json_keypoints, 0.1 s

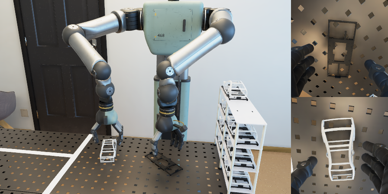R 522 -249 59, -1 -1 -100, -20 98 0, 80, tips 0 -50 145, 23 48 147, 0 48 146, -23 47 146. L 585 10 77, 0 0 -100, 71 -70 0, 91, tips 0 55 145, 23 -53 147, 0 -53 147, -23 -53 147. Camera 1452 57 594, -93 -14 -33, -15 99 0
{"right": {"points": [523.0, -248.0, 178.5, 532.3, -297.4, 58.7, 511.8, -199.7, 58.4], "thumb": [0.0, -49.9, 144.9], "index": [23.0, 47.9, 146.5], "middle": [0.0, 47.6, 146.3], "ring": [-23.0, 47.1, 146.4]}, "left": {"points": [584.9, 9.9, 196.6, 624.2, -29.0, 76.5, 545.3, 48.9, 76.6], "thumb": [0.0, 55.3, 144.8], "index": [23.0, -53.2, 146.9], "middle": [0.0, -53.2, 146.9], "ring": [-23.0, -53.2, 146.9]}}

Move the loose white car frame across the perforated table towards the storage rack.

{"right": {"points": [525.8, -247.5, 160.3, 534.7, -293.9, 40.5, 515.6, -202.4, 40.2], "thumb": [0.0, -48.4, 144.9], "index": [23.0, 42.9, 146.5], "middle": [0.0, 42.8, 146.3], "ring": [-23.0, 43.2, 146.3]}, "left": {"points": [584.6, 9.7, 196.8, 624.2, -29.4, 76.7, 544.7, 49.1, 76.9], "thumb": [0.0, 55.4, 144.7], "index": [23.0, -53.5, 146.9], "middle": [0.0, -53.5, 146.9], "ring": [-23.0, -53.5, 146.9]}}
